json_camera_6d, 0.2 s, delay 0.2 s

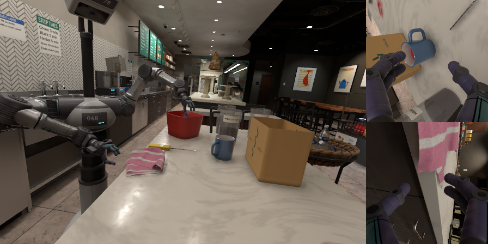R -260 138 640, 86 47 -21, 39 -86 -32, 35, tips 0 -24 96, 8 23 97, -8 23 97. L 33 -44 814, 30 82 -48, -37 56 74, 44, tips 0 28 96, 8 -27 97, -8 -28 97. Camera 1176, 8 -97 -22
{"right": {"position": [-0.260, 0.138, 0.640], "rotation": [0.327, -0.189, 0.926, 0.393, -0.864, -0.315], "gripper": 0.035, "thumb": [0.000, -0.024, 0.096], "index": [0.008, 0.023, 0.097], "middle": [-0.008, 0.023, 0.097]}, "left": {"position": [0.033, -0.044, 0.814], "rotation": [-0.878, 0.044, -0.476, -0.371, 0.564, 0.738], "gripper": 0.044, "thumb": [0.000, 0.028, 0.096], "index": [0.008, -0.027, 0.097], "middle": [-0.008, -0.028, 0.097]}}

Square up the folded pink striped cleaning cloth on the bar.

{"right": {"position": [-0.234, 0.151, 0.641], "rotation": [0.300, -0.193, 0.934, 0.396, -0.866, -0.306], "gripper": 0.043, "thumb": [0.000, -0.028, 0.096], "index": [0.008, 0.028, 0.097], "middle": [-0.008, 0.028, 0.097]}, "left": {"position": [0.034, -0.044, 0.814], "rotation": [-0.878, 0.043, -0.476, -0.372, 0.564, 0.737], "gripper": 0.045, "thumb": [0.000, 0.028, 0.096], "index": [0.008, -0.026, 0.097], "middle": [-0.008, -0.028, 0.097]}}
